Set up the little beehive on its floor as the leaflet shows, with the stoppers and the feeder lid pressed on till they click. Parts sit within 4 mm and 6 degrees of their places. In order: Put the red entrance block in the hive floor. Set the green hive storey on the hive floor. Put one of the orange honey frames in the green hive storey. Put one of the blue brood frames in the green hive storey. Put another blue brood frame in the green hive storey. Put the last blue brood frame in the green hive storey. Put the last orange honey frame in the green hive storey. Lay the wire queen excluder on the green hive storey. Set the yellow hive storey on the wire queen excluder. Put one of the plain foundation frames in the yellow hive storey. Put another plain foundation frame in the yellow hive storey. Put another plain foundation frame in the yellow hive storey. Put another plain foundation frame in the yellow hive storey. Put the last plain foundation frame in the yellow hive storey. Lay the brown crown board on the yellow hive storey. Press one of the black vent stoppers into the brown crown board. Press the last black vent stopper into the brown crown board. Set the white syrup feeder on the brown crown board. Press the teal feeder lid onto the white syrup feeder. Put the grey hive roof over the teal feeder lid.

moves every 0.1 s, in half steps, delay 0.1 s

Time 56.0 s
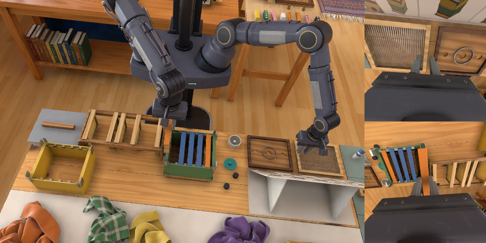C556 R503721392500600500400499509018e460629447 L647771400500600500400500510021e620655444

R511604490
R499610494
R494594498
R496566500
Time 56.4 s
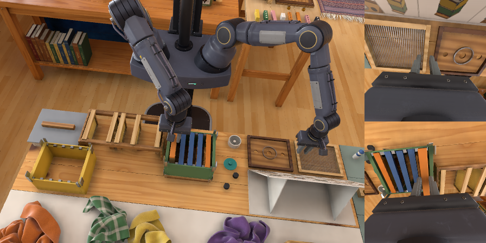C556 R507741391500600500400500509018e466638439 L646771400500600500400500510021e620655444

R498536499
hold
R498502499
hold
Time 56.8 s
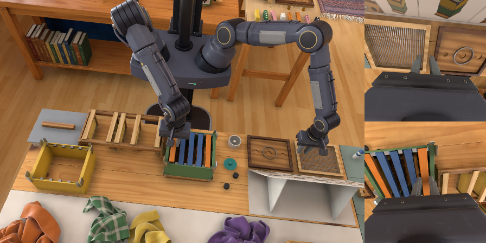C556 R506747391500600500400500509018e468641436 L647771400500600500400500510021e620655444

R499504497 L498504499
R500508493497500498500 L498518499
R500514493494500498500 L498532499
R500514493 L500540500
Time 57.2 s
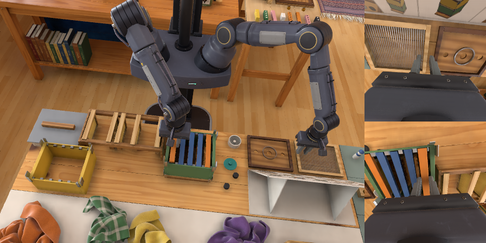C556 R507748391501600499400501509018e468641436 L646773400500600500400500510021e620656444

R500514496497500501500 L500538500
R499508502 L499534502
R500506507 L497528501
R501506506503500499500 L497518501
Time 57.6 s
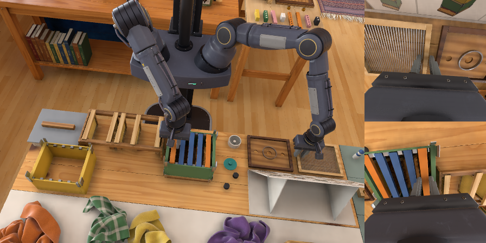C556 R507750391500600496400500509018e469641436 L647780401500600500400500510021e622661442

R502508501506500499500
hold
hold
R500504500503500499500
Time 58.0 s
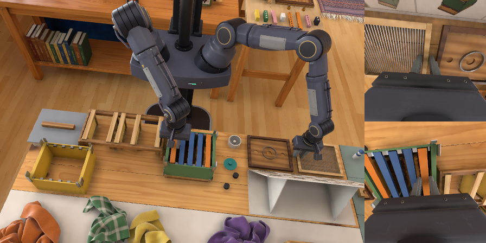C556 R507751392501600498400501509018e468642435 L646781401500600500400500510021e622662441

R500504500503500499515 L498502499500500500479
R500504500503500499505
hold
R498504499500500500500
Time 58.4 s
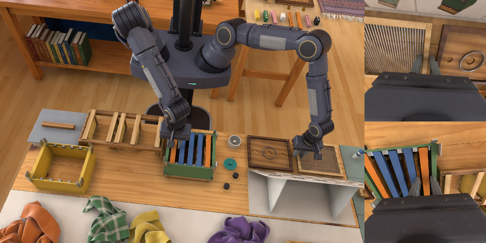C556 R507751392501600499400501508029e468642435 L646781401500600500400500510021e622662441

hold
hold
hold
hold
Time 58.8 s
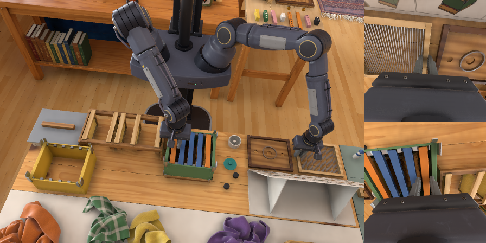C556 R507751392501600499400501508023e468642435 L646781401500600500400500510012e622662442

hold
R490474494 L495472497
R474450488500500500513 L486442496
R439446484 L462420492
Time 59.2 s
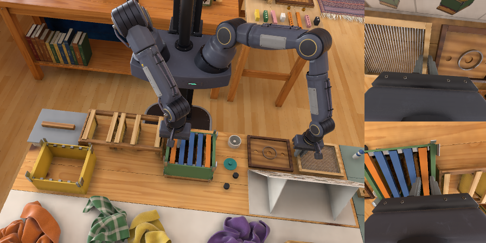C556 R506747391501600499400501508023e468642436 L646778401500600500400500510012e622661442

R405466482 L436420492
R385484471e426484519 L416428491
R382496465 L403442492
R384502466 L394458491
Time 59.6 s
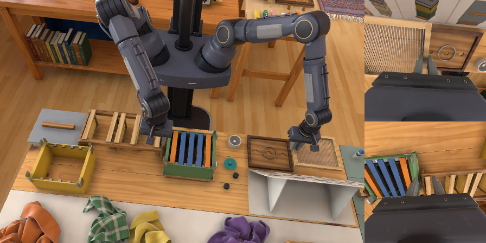C556 R487740387501600499400501509036e456637440 L632762400500600500400500510012e614646445

R387502473 L391468489
R382502472 L386470493
R385504471502500501500 L386470496
R382506469 L385472495
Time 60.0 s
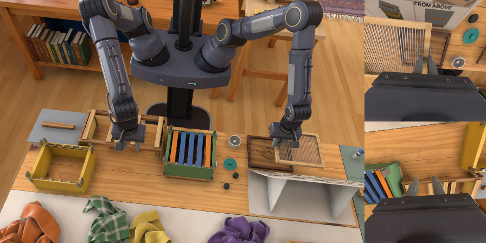C556 R461740381501600500400501508036e441640441 L607754399500600500400500509012e601635445

R382510469 L383474494
R381512471 L385474490
R384514470 L389472488
R391526470 L393472489
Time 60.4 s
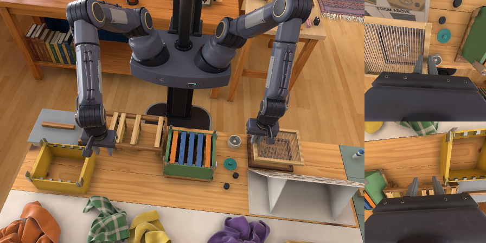C556 R440742376501600500400501508036e434644441 L586749397500600500400500509012e592631444

R402542471 L395472490
R435554479 L391474492
R464554489 L386474493
R489536495 L383476494
